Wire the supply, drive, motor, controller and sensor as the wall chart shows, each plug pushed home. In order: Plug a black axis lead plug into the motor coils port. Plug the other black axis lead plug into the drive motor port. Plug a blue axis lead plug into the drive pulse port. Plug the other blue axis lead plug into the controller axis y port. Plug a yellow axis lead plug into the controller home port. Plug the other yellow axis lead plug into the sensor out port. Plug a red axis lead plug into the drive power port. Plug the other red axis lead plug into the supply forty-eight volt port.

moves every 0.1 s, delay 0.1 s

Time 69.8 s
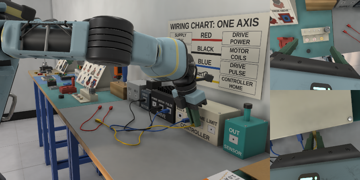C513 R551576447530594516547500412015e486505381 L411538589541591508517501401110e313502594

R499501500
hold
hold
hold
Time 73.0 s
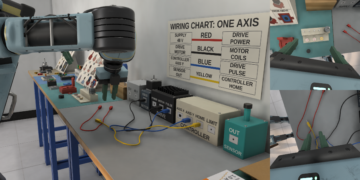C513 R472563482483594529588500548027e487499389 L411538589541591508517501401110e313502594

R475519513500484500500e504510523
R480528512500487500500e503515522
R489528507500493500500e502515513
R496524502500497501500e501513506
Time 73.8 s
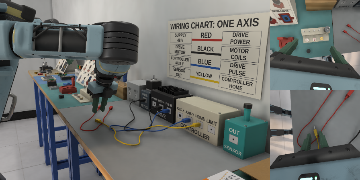C513 R461577487477594525574501567027e489507401 L411538589541591508517501401110e313502594

hold
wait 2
R500507501500499500497
R500514501500499500496
R499517501500499500500
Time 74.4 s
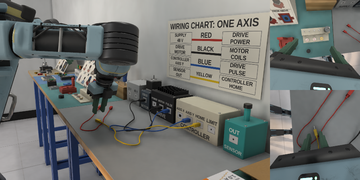C513 R462578487476594525574501567025e489508401 L411538589541591508517501401110e313502594

R500516501
R500515501
R500512500
R500507500
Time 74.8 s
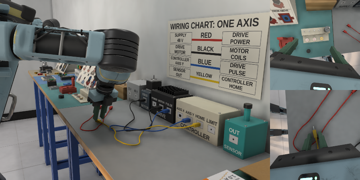C513 R461586488476594524573501568023e489512402 L411538589541591508517501401110e313502594

hold
hold
R500500500500499500477
hold
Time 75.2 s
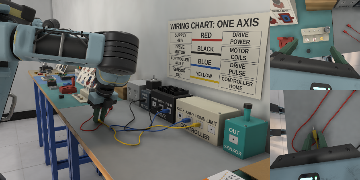C513 R461587488476594524573501568023e489513402 L411538589541591508517501401110e313502594

hold
hold
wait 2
R502490499500502500500
R504478498500505500500e500486494
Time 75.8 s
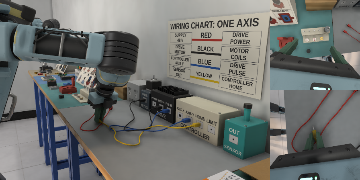C513 R461587488476594524573501569011e489513402 L411538589541591508517501401110e313502594

R506467495500507499500e500479488
R508461492500509500500e499477483
R515460487500513501500
R522461483500515500500
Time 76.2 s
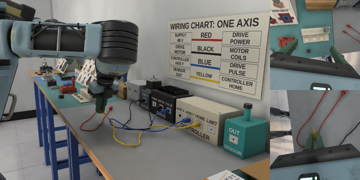C513 R464574486479594527579500561011e489505397 L411538589541591508517501401110e313502594

R526470478500517500500
R529480473500518500500
R534490470500518500500
R537497469500518500500e488497466
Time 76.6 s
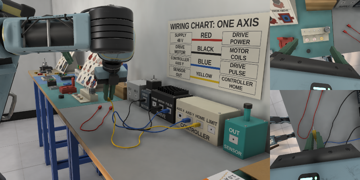C513 R475561476487594532592500539011e486499383 L411538589541591508517501401110e313502594

R538501468499519500500
R538502468499519500500
R537502468500519500500
R535502468500519500500
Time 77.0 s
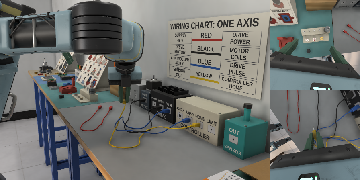C513 R491561462495594534599501512011e480499369 L411538589541591508517501401110e313502594

R535501468500518500500
R536500468500518500500e488499482
R537500467499519500500
R537500467499519499500
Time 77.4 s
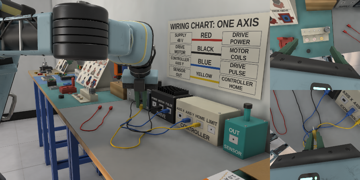C513 R506561448504594534599501484011e475500359 L411538589541591508517501401110e312502594

R537502467500518500500
R537501467500519500500
R536501467500519500500
R536501466500518499500
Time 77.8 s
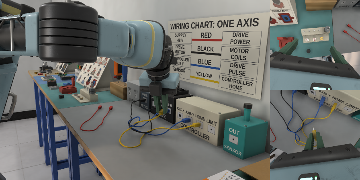C513 R522561434514594531590501456011e471501354 L411538589541591508517501401110e313502594

R536500466500518499500e498498497
R535501466499519500500e500497500
R536503469499519500500e503499504
R537507472500518499500
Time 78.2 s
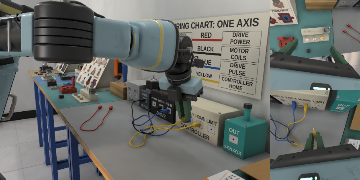C513 R538562419522594526574501433011e470501353 L411538589541591508517501401110e313502594

R534515480500517499500
R530521489500515500500
R524526499500511500500
R519527505499508499500
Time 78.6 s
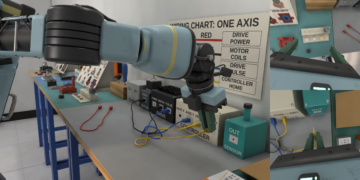C513 R552568410528594520555501417011e474503358 L411538589541591508517501401110e313502594

R516520508499505499500
R514511508500503500500
R510505505
R505502503
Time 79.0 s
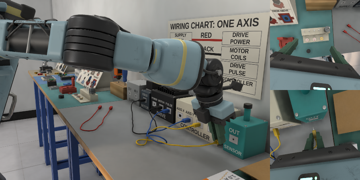C513 R560576413529594517548501412011e479506367 L411538589541591508517501401110e313502594

hold
R501499500
R501499500
hold
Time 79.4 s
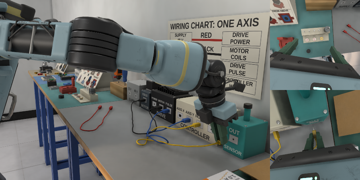C513 R561577414529594517547501412011e480507368 L411538589541591508517501401110e313502594

hold
hold
R502499499
R504499498
R505499499
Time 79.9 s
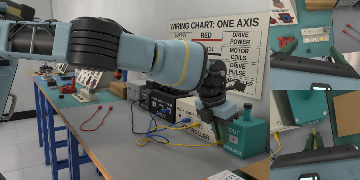C513 R562576414529594517547501412011e480507368 L411538589541591508517501401110e313502594

R505499500
R505499501
R504500503
R504500503
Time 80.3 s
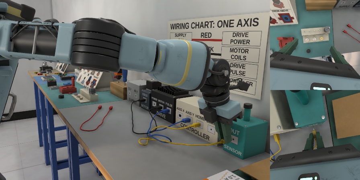C513 R564576414529594517548501412011e481507370 L411538589541591508517501401110e313502594

R503500502
R503500502
R503500503
hold
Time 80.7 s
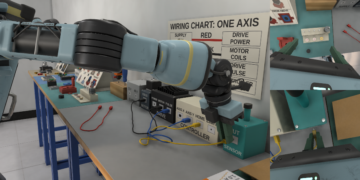C513 R565576414529594516547501412011e482507372 L411538589541591508517501401110e313502594

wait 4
R502499502
R504499503
R504499503
R504499503e501497503
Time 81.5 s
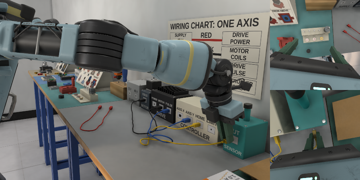C513 R566576415529594516547501412011e483507374 L411538589541591508517501401110e313502594

hold
hold
hold
hold
